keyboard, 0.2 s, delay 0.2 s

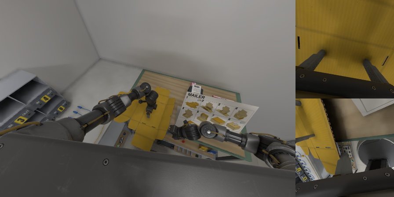R 143 739 198, -52 83 21, 77 56 -31, 0. L 27 764 386, 0 100 0, 37 0 93, 109. Base. Head 7 56. Camera 788, 0 83 56, 100 0 0

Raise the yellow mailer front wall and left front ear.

R> a3 r4 w1
